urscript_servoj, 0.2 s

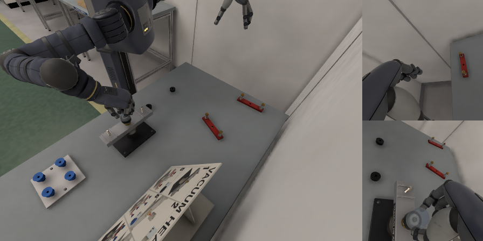R joints 103 134 -86 118 116 -81 -47, 221 -508 146, 0 0 -100, 83 55 0, 19, tips 14 22 124, 15 67 125, 7 45 63, -10 43 56, -22 41 51. L joints 111 4 -79 85 -107 98 -102, 523 -84 313, 0 0 -100, -100 0 0, 96, tips 15 12 123, 21 -106 124, 4 -106 125, -13 -107 122, -28 -104 102. Torso joints 622. Base. Camera 487 -830 587, -12 61 -78, 97 23 3
servoj([1.7950, 2.3351, -1.4956, 2.0664, 2.0290, -1.4185, -0.8290]) # right
rq_move(205) # right
set_thumb([0.014, 0.022, 0.124]) # right
set_index([0.015, 0.067, 0.125]) # right
set_middle([0.007, 0.045, 0.063]) # right
set_ring([-0.010, 0.043, 0.056]) # right
set_little([-0.022, 0.041, 0.051]) # right
servoj([1.9446, 0.0686, -1.3714, 1.4776, -1.8607, 1.7191, -1.7809]) # left
rq_move(0) # left
set_thumb([0.015, 0.012, 0.123]) # left
set_index([0.021, -0.106, 0.124]) # left
set_middle([0.004, -0.106, 0.125]) # left
set_ring([-0.013, -0.107, 0.122]) # left
set_little([-0.028, -0.104, 0.102]) # left
set_torso([0.622])
set_base([0.000, 0.000, 0.0000])

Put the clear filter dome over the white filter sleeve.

servoj([1.7956, 2.3388, -1.5058, 2.0694, 2.0240, -1.4102, -0.8333]) # right
rq_move(245) # right
set_thumb([0.015, 0.034, 0.122]) # right
set_index([0.016, 0.055, 0.122]) # right
set_ring([-0.011, 0.042, 0.056]) # right
set_little([-0.021, 0.041, 0.051]) # right
